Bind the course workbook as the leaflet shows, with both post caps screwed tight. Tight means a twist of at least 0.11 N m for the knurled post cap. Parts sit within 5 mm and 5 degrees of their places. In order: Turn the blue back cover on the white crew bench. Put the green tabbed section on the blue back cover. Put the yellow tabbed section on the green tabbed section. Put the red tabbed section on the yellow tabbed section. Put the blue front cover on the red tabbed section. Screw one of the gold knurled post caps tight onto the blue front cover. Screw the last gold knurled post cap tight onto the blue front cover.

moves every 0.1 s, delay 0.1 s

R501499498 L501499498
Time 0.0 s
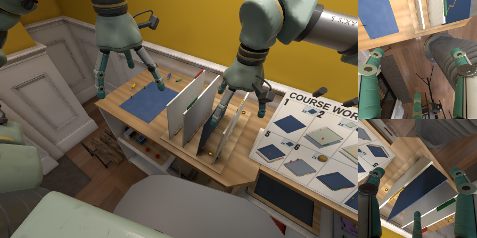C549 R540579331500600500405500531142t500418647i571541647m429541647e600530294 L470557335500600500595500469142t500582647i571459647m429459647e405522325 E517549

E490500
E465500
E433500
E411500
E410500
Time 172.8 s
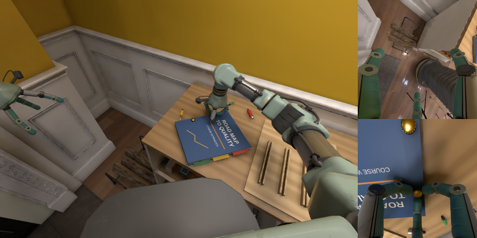C549 R545640378500600500515500599023t500480632i517509632m483510632e587586321 L370605352539591517581458541142t500582647i571459647m429459647e368555274 E491549

R500499499500420500500
R501499499500420500500
R501499499500421500500
R502499498500421500500e491509499
R501499498500421500500
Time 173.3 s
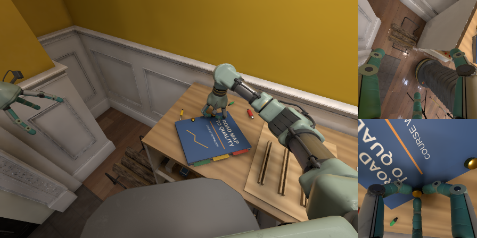C549 R544640378500600500426500567025t500479632i518510632m482510632e585589320 L370605352539591517581458541142t500582647i571459647m429459647e368555274 E491549

R501498498500420500500
R500498499500420500500
R501499499500420500500
R501499499500421500500e490509499
R501499499500421500500
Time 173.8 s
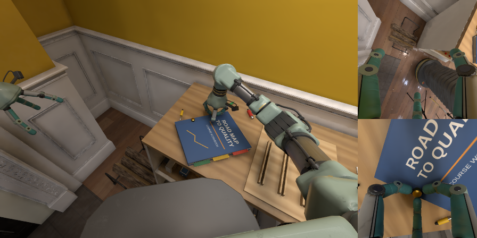C549 R545640378500600500407500464025t500479632i518510632m482510632e583592320 L370605352539591517581458541142t500582647i571459647m429459647e368555274 E491549

R501499499500421500500
R501499499500420500500
R502499499500420500500
R501498498500420500500e491507499
R501498498500421500500
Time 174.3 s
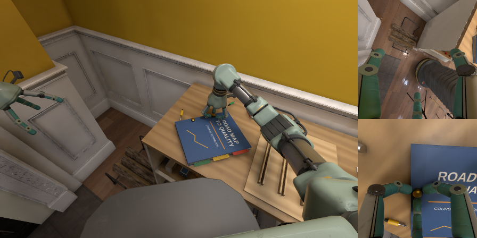C549 R545640378500600499489499401025t500479632i518510632m482510632e581595319 L370605352539591517581458541142t500582647i571459647m429459647e368555274 E491549

R500498498500421500500
R500499499500421500500
R500499499500424501500e489508499
R501499499500444501500
hold
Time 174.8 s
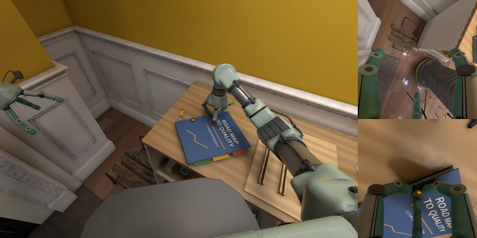C549 R545640378501600499583499444025t500479632i518510632m482510632e578597318 L370605352539591517581458541142t500582647i571459647m429459647e368555274 E491549

hold
hold
hold
hold
R501499499500502500500t500505500i496498500m504498500
R501499499500505500500
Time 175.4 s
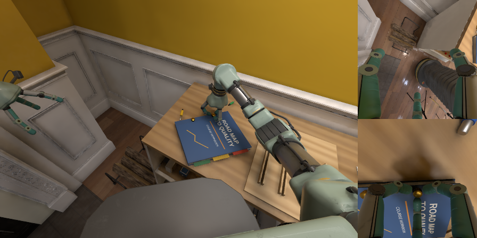C549 R544640378500600499595500469025t500479632i518510632m482510632e577599318 L370605352539591517581458541142t500582647i571459647m429459647e368555274 E491549

R501499499500510500500t500505500i496498500
R502499499501518500500t500500499i499499500m501500500
R502498499501536500500t500503498i495497497m505497497
R502498499500555500500t500506496i490494493m510494493
R501498498500569500500t500509495i487493491m512493491e501494503
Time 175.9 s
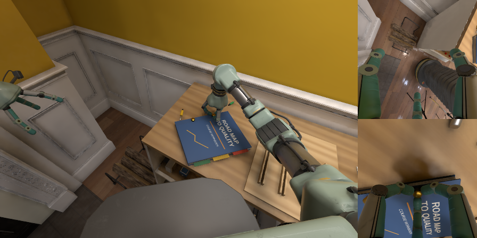C549 R545640378500600500588500452016t500484632i514508632m486508632e578598318 L370605352539591517581458541142t500582647i571459647m429459647e368555274 E491549

R501498499500575500500i489494492
R501497499500577500500
R501497499501578500500
R501497499501578500500e502494503
R501498499500578500500i490495493m510493493
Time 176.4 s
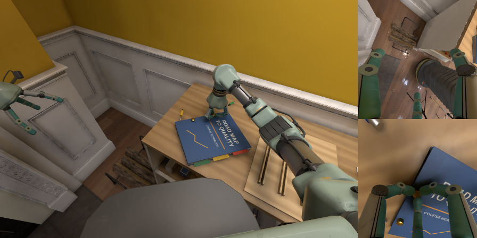C549 R545641378500600500497500400013t500486631i513507631m488508631e581595319 L370605352539591517581458541142t500582647i571459647m429459647e368555273 E491549

R501497499500578500500
R501497499500578500500
R501498499500578500500
R501498499500578500500t500506496i491496494m509493493e500494503
R501498499500578500500m508493494
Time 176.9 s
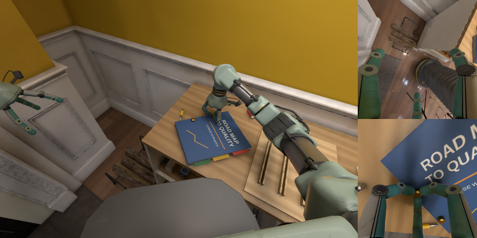C549 R545641378500600500416500446013t500486631i512507631m488508631e583593319 L370605352539591517581458541142t500582647i571459647m429459647e368555273 E491549

R501498499500578500500
R501498499501578500500i492496494m508494494
R501498499501578500500
R501498498500578500500e501493503
R501497498500578501500
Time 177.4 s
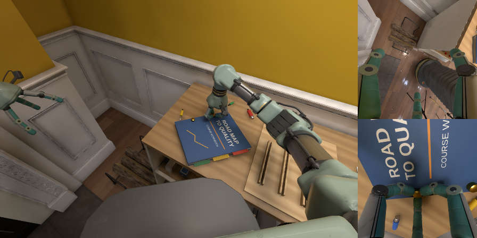C549 R545641378501600500418500557013t500485631i512507631m488508631e585589320 L370605352539591517581458541142t500582647i571459647m429459647e368555273 E491549

R501498498500578501500
R501498499500578500500
R501498499500578500500e499493503
R501497499500578500500
R501498499501578500500
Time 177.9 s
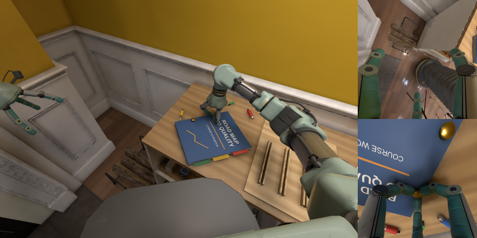C549 R544641378501600500501500600013t500486631i512507631m488508632e586587321 L370605352539591517581458541142t500582647i571459647m429459647e367555273 E491549

R501498499501578500500
R501498499501578500500
R501497499500574500500
R501497499500554500500e498497502
R501497499500531500500i491496495m507492494
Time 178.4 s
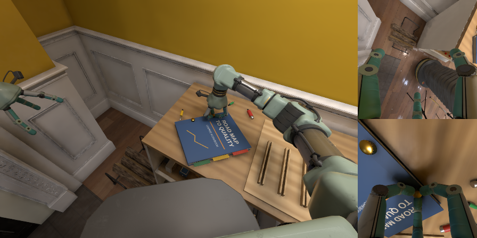C549 R544641378501600500588499548013t500486631i513506631m488508632e587584322 L370605352539591517581458541142t500582647i571459647m429459647e367555273 E491549

R501498499
hold
Ri490499495
Ri491499495m506492494
R501498499500499500500t500503498i495500497m503496497
R501498499500497500500t500499500i500499500m501500500
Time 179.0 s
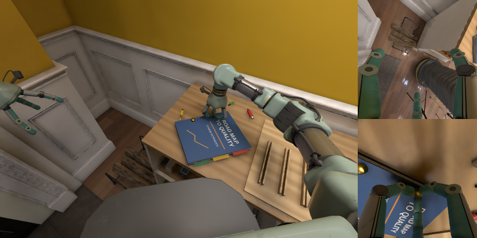C549 R544640378501600500597499523013t500486631i513505632m488508631e587583322 L370605352539591517581458541142t500582647i571459647m429459647e368555273 E491549

R501498499500484500500t500498500i501501500m499501500
R501498499500463501500t500497500i502501500m498501500
R501499499500443501500t500497500i503502500m497501500
R501499499500431500500t500497500i503502500m497501500
R501500499500426500500i503503500m497501500
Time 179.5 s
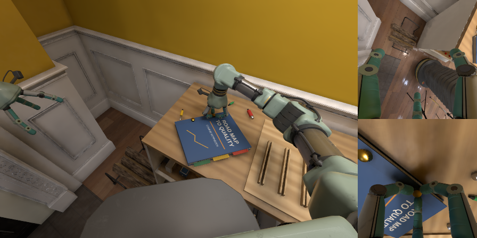C549 R545640378500600500585500552018t500482632i516506632m486510632e587584322 L370605352539591517581458541142t500582647i571459647m429459647e368555274 E491549

R501500498500425500500t500498500i502503500
R501499498500424500500m498500500
R500498498500424500500t500499501e492510499
R500498499500424500500i500501501
R500499499500425500500
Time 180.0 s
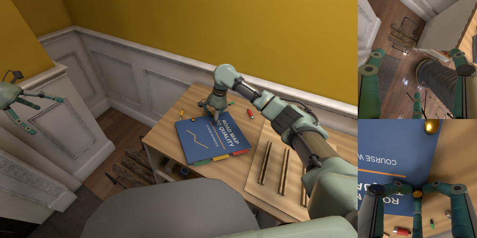C549 R545640378500600500489500599025t500479632i519509632m483510632e586588321 L370605352539591517581458541142t500582647i571459647m429459647e368555274 E491549

R501499499500437500500i500501500
R501499499500459500500
hold
hold
hold
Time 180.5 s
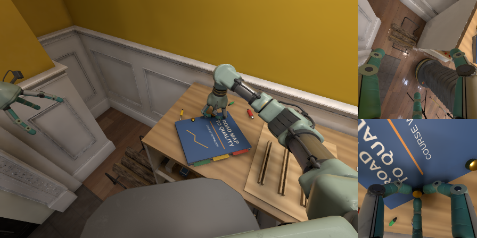C549 R544640378500600500431500572026t500479633i518510632m482510632e585589320 L370605352539591517581458541142t500582647i571459647m429459647e368555274 E491549

hold
R501499499500502500500t500504500i496498500m503498500
R501499499500505500500t500505500
R501499499500510500500t500505500i496498500m504498500
R501499499500518500500t500504500i496498500m504498500
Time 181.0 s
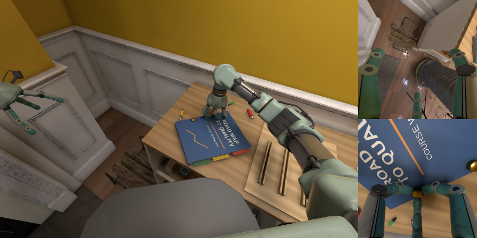C549 R544641378500600500433500574018t500483633i515509633m485509632e585589320 L370605352539591517581458541142t500582647i571459647m429459647e368555274 E491549

R501499499500535500500t500500499i499499499m501499499
R501499499500552500500t500504497i494496496m506497496e498497502
R502498499500565500500t500508495i489494492m510494493
R502498499501571500500t500510494i487493491m512492491
R501498499501573500500m511492492
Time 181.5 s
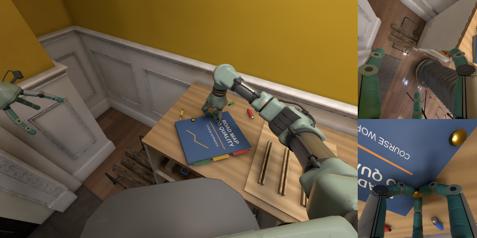C549 R545641378501600500484500599013t500486632i513505631m489509631e585588321 L370605352539591517581458541142t500582647i571459647m429459647e368555273 E491549

R501498499501573500500i486496491m510490492
R501498499500573500500m509490492e498494503
R501498499500573500500t500508494i485499492m507488492
R501498499500574500500t500508495m506488493
R501498499501570500500i486501493
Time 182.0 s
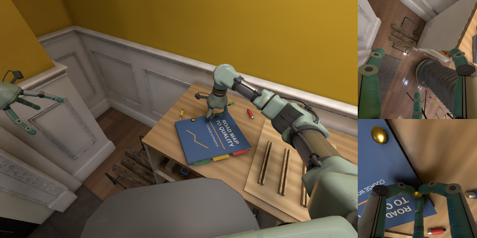C549 R545641378501600500574500567013t500486632i514503631m491511631e587585322 L370605352539591517581458541142t500582647i571459647m429459647e368555273 E491549

R501499499501551500500t500507495i488501494m504486493
R502499498501529501500i489502495
R501499497500512501500t500507496i492502496m502484494
Ri494500497
Ri495500498
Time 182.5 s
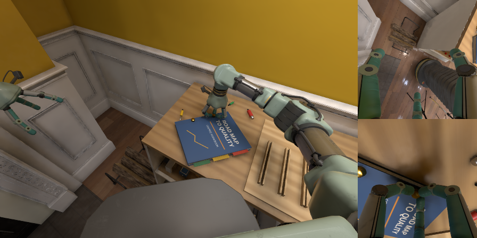C549 R545641379501600500598499518012t500484633i509506630m492512632e588583322 L370605352539591517581458541142t500582647i571459647m429459647e367555273 E491549

Rm501485494
Rt500504497i498500499m502494497
Rt500500499i500499500m499500500
Rt500498500i501500500m498501500
Rt500497500i502501500m497501500
Rt500496500i503502499m496502500
Rt500493500i508505500m492502500
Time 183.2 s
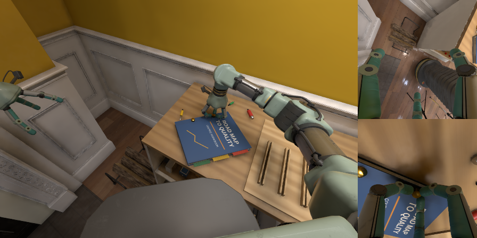C549 R545641378500600500598500517017t500482633i512508631m490514632e588583322 L370605352539591517581458541142t500582647i571459647m429459647e367555273 E491549

R501499499t500491501i513507501m488502501
Rt500493500m489501501
Ri506503502m492500501
Rt500498500m496499500
hold
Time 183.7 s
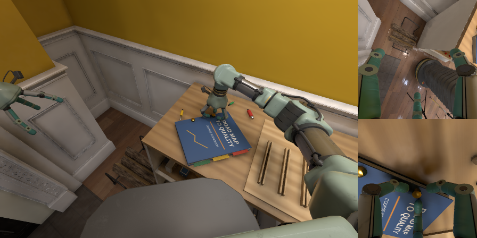C549 R545641378500600500598500518039t500472633i524514632m477515633e588583322 L370605352539591517581458541142t500582647i571459647m429459647e368555274 E491549

hold
R501496499
R501490499
R501482499
R501474499
R499465494500492500500
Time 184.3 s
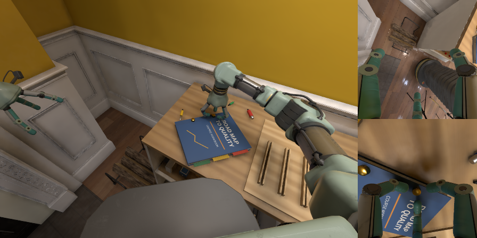C549 R545638378500600500598500518040t500472633i524514633m476514632e588582322 L370605352539591517581458541142t500582647i571459647m429459647e368555274 E491549

R494456486500477500500
R489448479500463500500e505479504
R485444474500454500500e503477505
R485447475500455500500e500477506
R488456479500461500500e500479505
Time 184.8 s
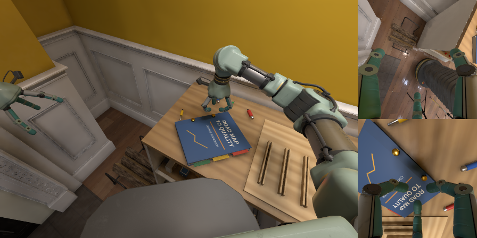C549 R541620372500600500585499553040t500472633i524514633m476514632e591573323 L370605352539591517581458541142t500582647i571459647m429459647e367555274 E491549

R493469485499472500500e498485504
R497482491
R499491496
hold
hold
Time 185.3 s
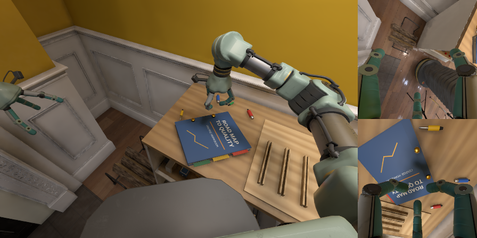C549 R538610368501600500564500577040t500472633i524514633m476514632e592567325 L370605352539591517581458541142t500582647i571459647m429459647e368555274 E491549

hold
hold
hold
hold
hold
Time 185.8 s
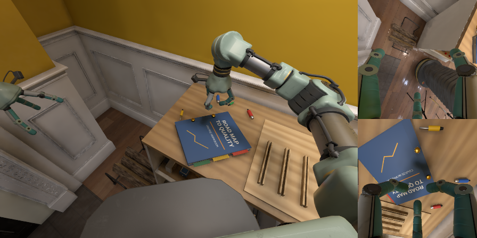C549 R538610368501600500564500577040t500472633i524514633m476514632e592567325 L370605352539591517581458541142t500582647i571459647m429459647e368555274 E491549

hold
hold
hold
hold
hold
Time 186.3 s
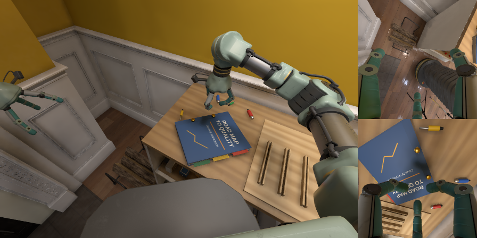C549 R538610368500600500564500577040t500472633i524514633m476514632e592567325 L370605352539591517581458541142t500582647i571459647m429459647e368555274 E491549

done
